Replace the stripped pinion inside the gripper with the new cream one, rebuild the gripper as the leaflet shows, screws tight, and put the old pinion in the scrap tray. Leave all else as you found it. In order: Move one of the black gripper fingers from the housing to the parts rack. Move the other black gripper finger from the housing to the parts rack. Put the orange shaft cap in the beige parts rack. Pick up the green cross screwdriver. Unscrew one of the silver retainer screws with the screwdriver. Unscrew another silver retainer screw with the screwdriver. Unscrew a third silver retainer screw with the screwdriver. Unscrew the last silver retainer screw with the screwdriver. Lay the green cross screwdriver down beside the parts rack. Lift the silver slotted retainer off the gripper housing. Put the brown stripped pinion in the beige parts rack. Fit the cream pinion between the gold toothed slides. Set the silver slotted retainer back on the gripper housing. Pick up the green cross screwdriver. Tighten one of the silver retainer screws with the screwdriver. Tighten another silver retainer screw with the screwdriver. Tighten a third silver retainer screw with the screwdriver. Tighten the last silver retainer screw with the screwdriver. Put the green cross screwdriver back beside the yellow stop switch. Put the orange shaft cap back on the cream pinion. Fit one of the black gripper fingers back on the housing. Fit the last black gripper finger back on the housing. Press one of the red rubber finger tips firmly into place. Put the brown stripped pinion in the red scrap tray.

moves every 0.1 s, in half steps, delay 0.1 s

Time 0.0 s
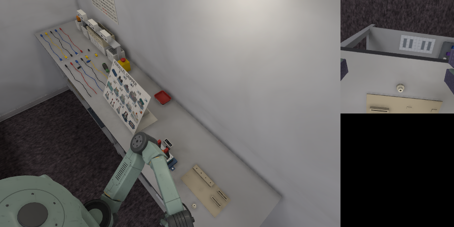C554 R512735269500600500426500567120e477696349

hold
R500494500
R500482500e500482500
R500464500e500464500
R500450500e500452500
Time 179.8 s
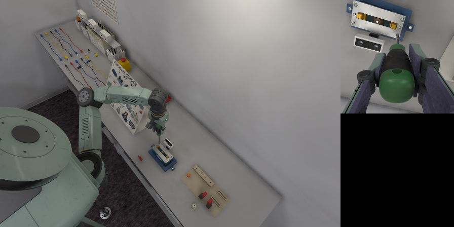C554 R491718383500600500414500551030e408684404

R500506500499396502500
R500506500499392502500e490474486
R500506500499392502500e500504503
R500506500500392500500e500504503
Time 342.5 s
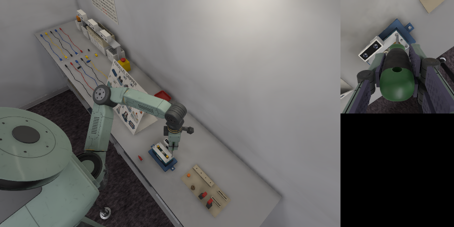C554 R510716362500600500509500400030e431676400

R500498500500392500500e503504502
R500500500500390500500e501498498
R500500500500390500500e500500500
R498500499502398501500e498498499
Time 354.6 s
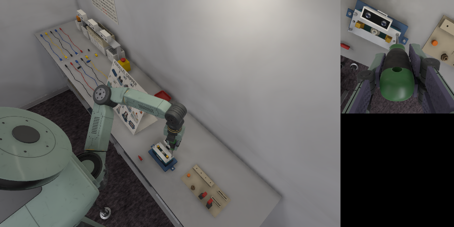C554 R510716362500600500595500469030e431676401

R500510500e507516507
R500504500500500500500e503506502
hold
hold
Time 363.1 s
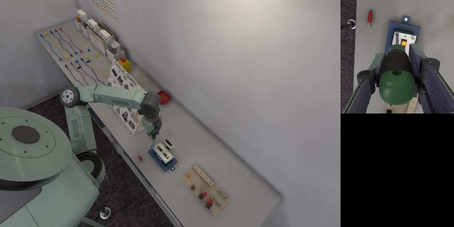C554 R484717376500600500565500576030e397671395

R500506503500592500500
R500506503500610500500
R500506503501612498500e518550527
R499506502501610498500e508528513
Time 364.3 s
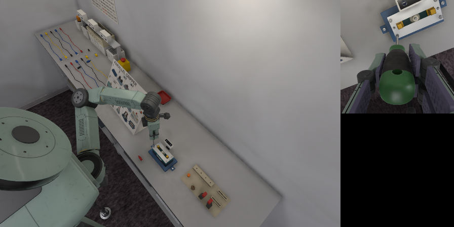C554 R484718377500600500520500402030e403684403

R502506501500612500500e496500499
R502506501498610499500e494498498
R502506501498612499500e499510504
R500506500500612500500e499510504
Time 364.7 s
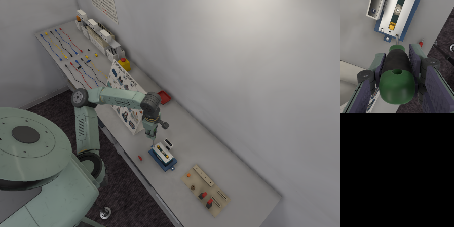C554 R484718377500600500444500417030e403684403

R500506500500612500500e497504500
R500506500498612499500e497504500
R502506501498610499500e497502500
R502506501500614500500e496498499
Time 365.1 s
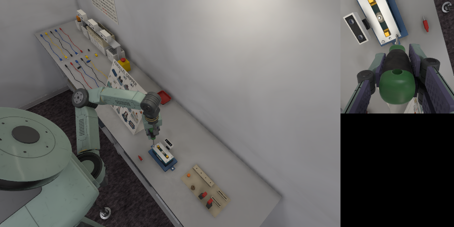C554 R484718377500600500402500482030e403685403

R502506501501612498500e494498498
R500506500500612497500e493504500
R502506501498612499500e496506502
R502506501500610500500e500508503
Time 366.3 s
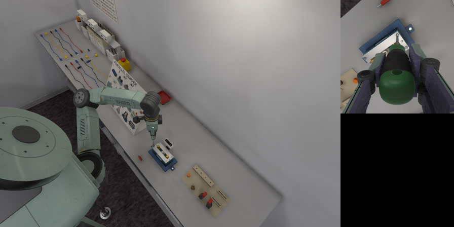C554 R484716377499600500483499599030e404686404

R500500500500390500500
R500500500498390499500e483466478
R500500500500390497500e491484489
R500500500501392498500e496494495
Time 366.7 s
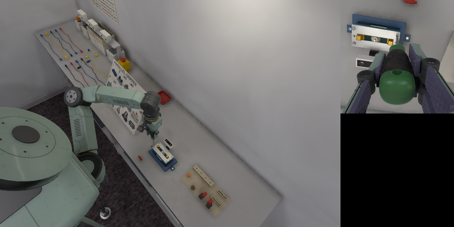C554 R484716376500600500418500557030e399676398

R500500500500392500500e500500500
R500500500500392500500e503504502
R500498500500388500500e503510507
R500498500500388500500e502506504
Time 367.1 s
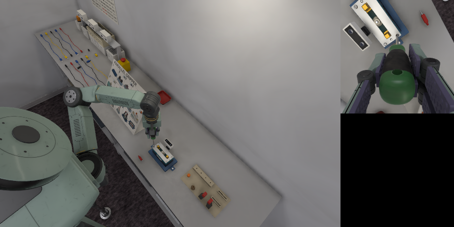C554 R484717377500600500402500482030e398675398

R500500500500392500500e500498500
R500500500500390500500e500500500
R500500500500392500500e500502500
R500500500500388500500e498498499
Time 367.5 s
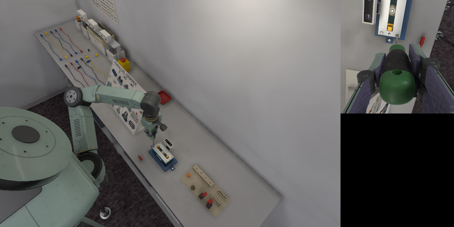C554 R484716376500600500443500417030e399676398

R500500500500390500500e497494498
R500500500501390498500e498500499
R500500500501388498500e500502500
R500500500500388500500e500498497
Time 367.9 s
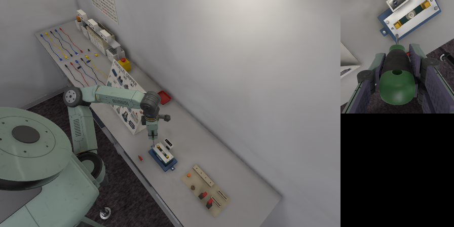C554 R484717377500600500519500402030e399675398

R500498500500390500500e500494497
R500500500500388500500e500500500
R500498500500390500500e502502501
R500500500500390500500e504508505
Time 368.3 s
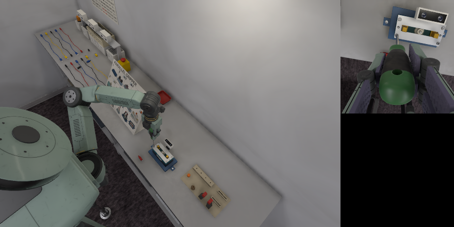C554 R484717377500600500584500446030e398675397

R500500500500398500500e500500500
R500506500500436500500
R498510499
R498508499500496500500
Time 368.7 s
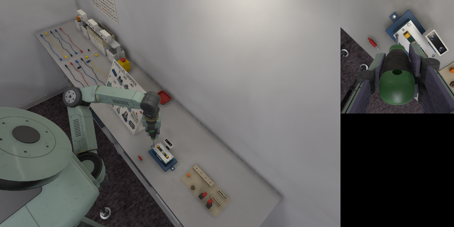C554 R484717377500600500600500501030e398675397

R500504500
hold
hold
R502504501500516500500
R500506503500536500500
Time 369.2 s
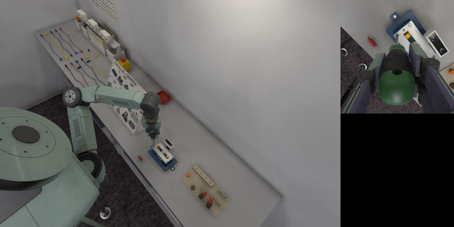C554 R484718377500600500600500502030e398675397

R500506503500568500500
R500506503500592500500e523562536
R500508503500606500500e519550528
R502506501500608500500e508524513
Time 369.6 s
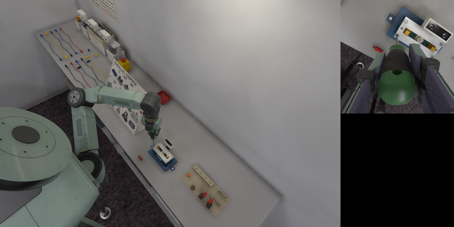C554 R484718377500600500592501460030e401682402

R500506500498610499500e498508503
R500506500500608500500e494500498
R502506501498610499500e499506502
R502506501500610500500e502510504
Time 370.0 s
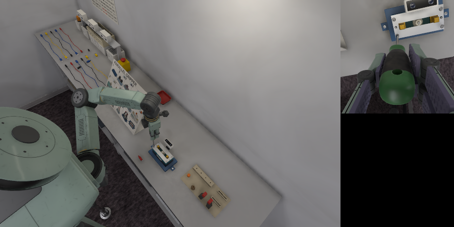C554 R484718377500600500539500408030e402684403

R502506501500610500500e496504502
R500506500498610499500e492498497
R499506502498610499500e494500498
R500506500500610500500e499504502
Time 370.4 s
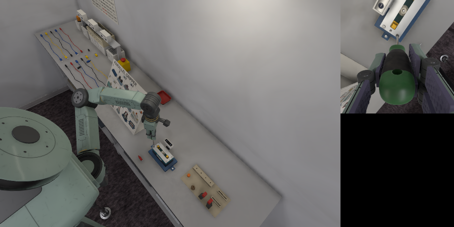C554 R484718377500600500464500407030e402684403

R502506501500610500500e500506503
R502506501500610500500e500506503
R502506501500608500500e499504502
R500506500500610500500e494498498
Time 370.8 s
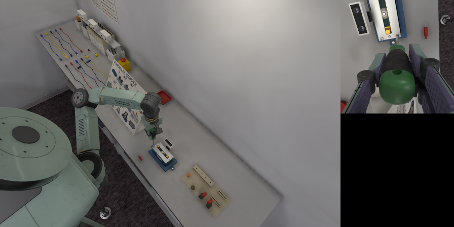C554 R484718377500600500409500458030e403685403

R500506500500608500500e499504502
R499506502500610500500e499510504
R502506501500610500500e497502500
R502506501500608500500e495494497
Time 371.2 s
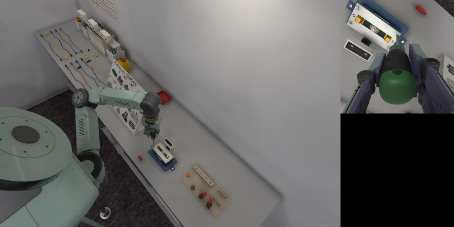C554 R484718377500600500406500535030e403685403

R502506501500606500500e496500499
R499506502500610500500e497504500
R499506502500610500500e509526511
R500504500500602500500e511530515
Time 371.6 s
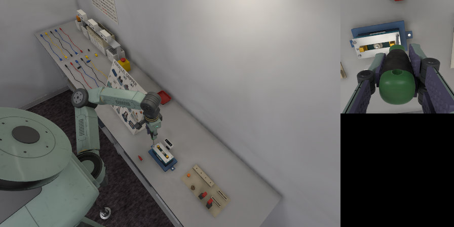C554 R484718377500600500456500590030e403685403

R500498500500566500500
R500492500500520500500e498494499
R500492500501462498500e484468484
R500494500500416500500e474446472
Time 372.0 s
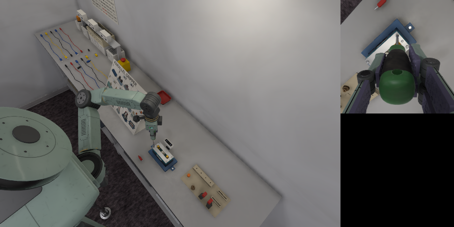C554 R484717377500600500502500600030e404688405

R501498498500394500500
R500500500500390500500
R500500500501392498500e482468480
R500500500501390498500e493494495
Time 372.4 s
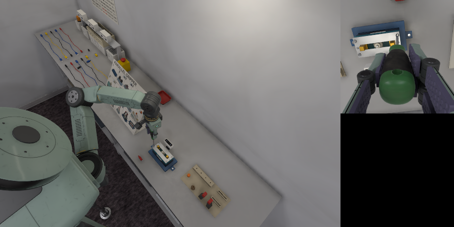C554 R484717377499600500438499579030e399676398

R500500500500390497500e500506503
R500500500498392499500e503510507
R500498500500390500500e502504504
R500500500500388500500e503500500
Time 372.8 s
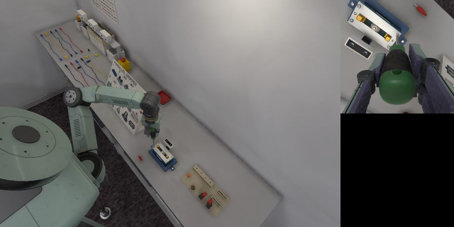C554 R484717377500600500401500512030e398676398

R500500500500390500500e500500500
R500498500500390500500e502502501
R500498500500390500500e501498498
R500500500500390500500e498496496
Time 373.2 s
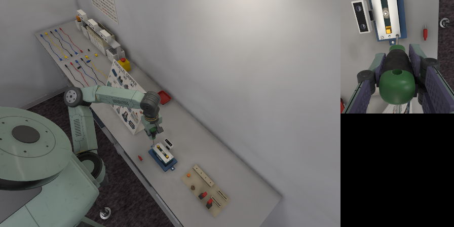C554 R484717377500600500422500437030e399676398

R500500500500388500500e500500500
R500500500500390500500e500502503
R500500500500392500500e498498499
R498500499500388500500e498494496
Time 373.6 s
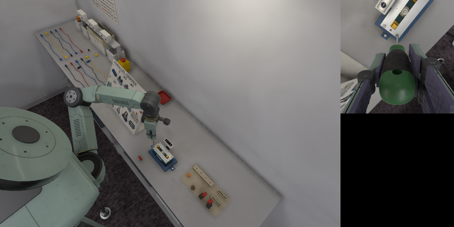C554 R484717377500600500489500401030e399676398

R498500499500388500500e500500500
R500498500500390500500e502502501
R500500500500390500500e501498498
R500500500502390501500e502500501
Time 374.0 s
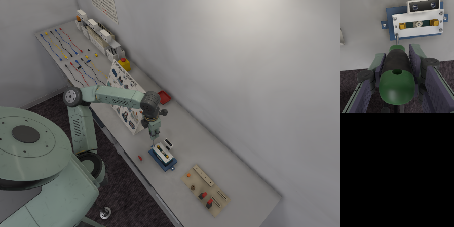C554 R484717377500600500564500423030e398675398

R500500500502390501500e504508505
R500500500500398500500e500502500
R500506500500432500500
R500510500
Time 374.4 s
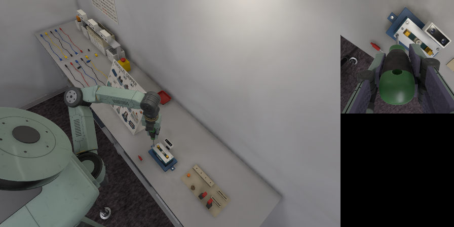C554 R484717377500600500599500490030e399676398

hold
hold
R500506500500516500500
R499506502500536500500
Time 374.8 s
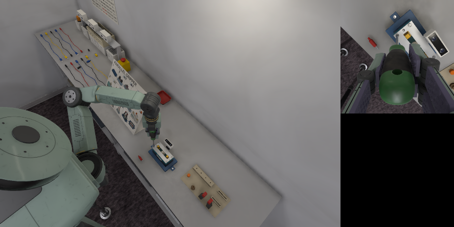C554 R484718377500600500600500501030e398675397

R500508503500566500500
R500508503500592500500e523562536
R502508501500606500500e519550528
R502508501500608500500e508526513
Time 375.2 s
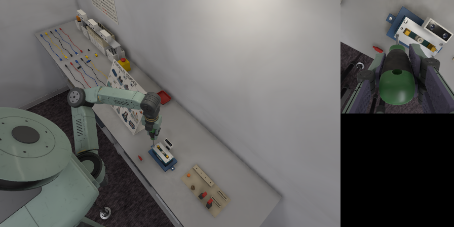C554 R484718377500600500592501460030e401682402

R500508500498610499500e499508502
R499508502498608499500e494500498
R499506502498610499500e496508502
R502506501500608500500e502510504
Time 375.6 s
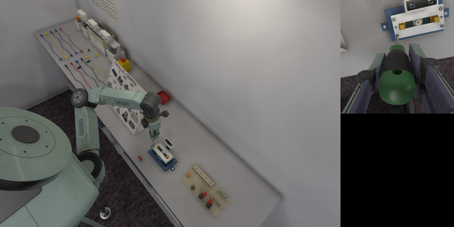C554 R484718377500600500538500407030e402684403

R502506501500608500500e500502500
R502506501500610500500e497496498
R500506500500608500500e496500499
R500506500500610500500e497502500
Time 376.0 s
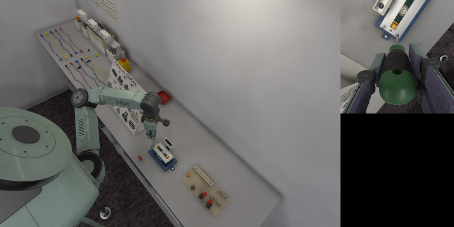C554 R484718377500600500464500407030e402685403

R500506500500612500500e499504502
R500506500500610500500e500506503
R502506501500610500500e499504502
R502506501500610500500e497498498
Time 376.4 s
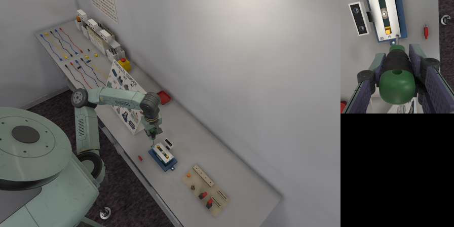C554 R484718377500600500409500459030e402685403

R502506501500610500500e500506503
R500506500500608500500e502510504
R500506500500608500500e497502500
R499506502500610500500e492496497
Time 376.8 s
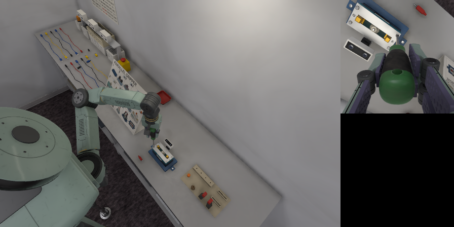C554 R484718377500600500406500534030e403685403

R500506503500610500500e500506503
R502506501500612500500e500506503
R502506501500610500500e509518509
R500506500500602500500e509524511
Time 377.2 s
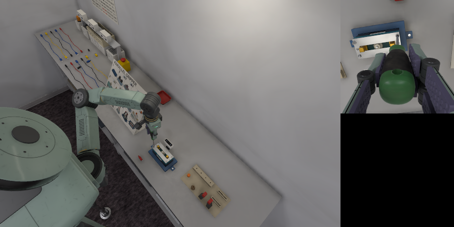C554 R484718377500600500457500590030e403685403

R500498500501566498500
R500492500500520500500
R500492500500462500500e483470486
R500496500501416498500e471446472
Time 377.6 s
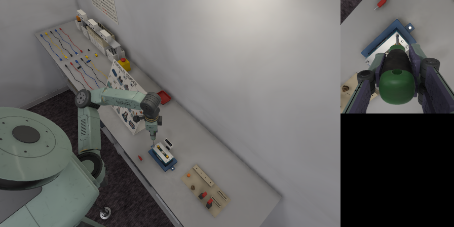C554 R484717377499600500502500600030e405688405

R498498499501396498500
R500498500501392498500
R500500500500392500500e483468478
R499500502498392499500e495494494
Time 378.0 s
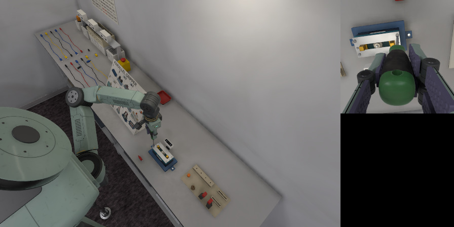C554 R484717377500600501438499579030e399676398

R500500500498390499500e499504502
R500498500500390500500e503508507
R500500500500392500500e505504503
R500500500500392500500e500500500
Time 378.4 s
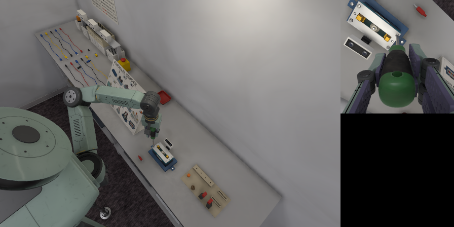C554 R484717377500600500401500511030e398676398

R500500500500390500500e500502500
R500498500501390498500e502504501
R500500500500392500500e500500500
R500500500500388500500e500494497
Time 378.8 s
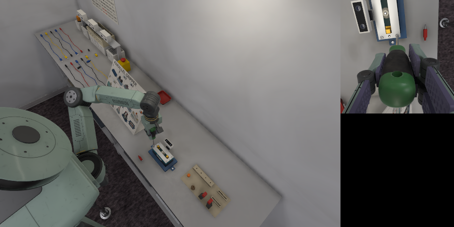C554 R484717377500600500422500438030e398676398

R500500500500390500500e501498498
R500500500500388500500e502502501
R500500500500388500500e500500500
R500500500500392500500e500494497
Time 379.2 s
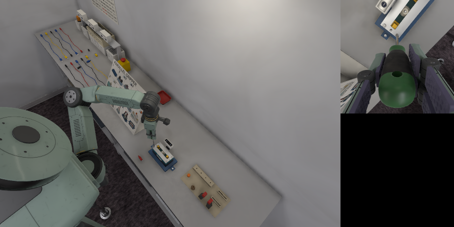C554 R484717377500600500491500400030e398676398

R500500500502388501500e500498500
R500498500500390500500e502502501
R500498500500390500500e498498499
R500500500500390500500e498494496
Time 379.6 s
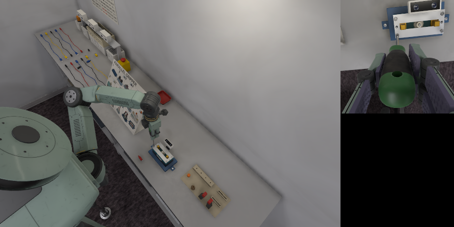C554 R484717377500600500564500423030e398676398

R500500500500390500500e502506504
R500500500500398500500e500504503
R500506500500434500500
R498510499
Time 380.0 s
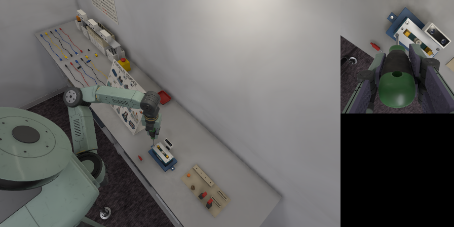C554 R484717377500600500600500490030e398676398

R498508499500496500500
hold
hold
hold
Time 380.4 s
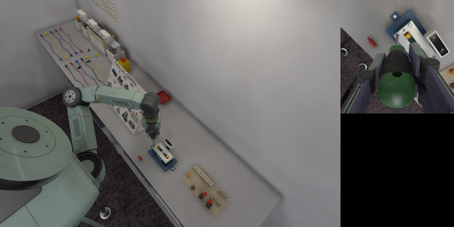C554 R484718377500600500600500501030e398675397

R502504501500516500500
R502508501500534500500
R502508501500564500500e518546527
R500508503501590498500
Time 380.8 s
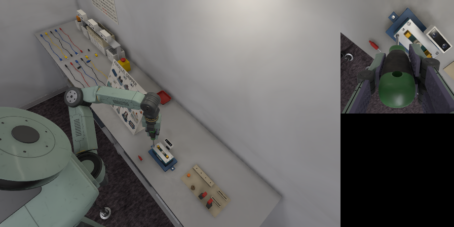C554 R484719377500600500599500485030e399677399

R500508503501604498500e515546523
R502508501500610500500e506524512
R502508501501608498500e500508503
R502508501500608500500e494498498
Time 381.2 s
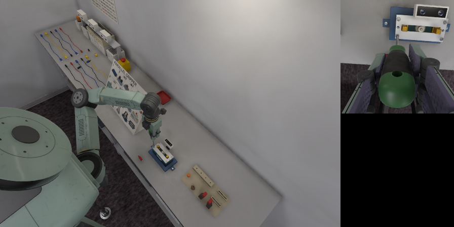C554 R484719377500600500562500422030e402685403

R502508501500606500500e499504502
R500508500500608500500e500508503
R500508500500608500500e497502500
R500508500500610500500e492496497
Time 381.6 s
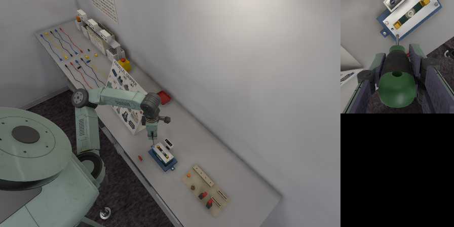C554 R484719377500600500491500400030e403685403

R500508500500608500500e498508503
R502508501500608500500e500508503
R502508501500606500500e497502500
R502508501500610500500e496500499
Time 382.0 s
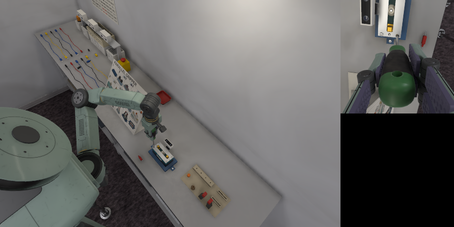C554 R484719377500600500425500434030e402685403

R500508500500610500500e497502500
R502508501500610500500e499504502
R502506501500608500500e500506503
R502506501500608500500e499504502
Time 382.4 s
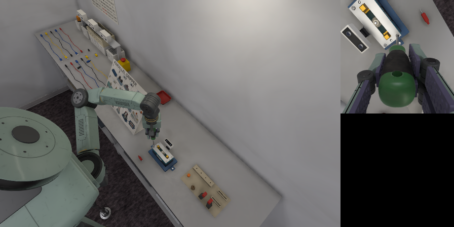C554 R484719377500600500400500507030e402685403

R499506502500606500500e495496497
R499506502500608500500e499504502
R500506500500610500500e500508503
R502506501502610501500e500498500
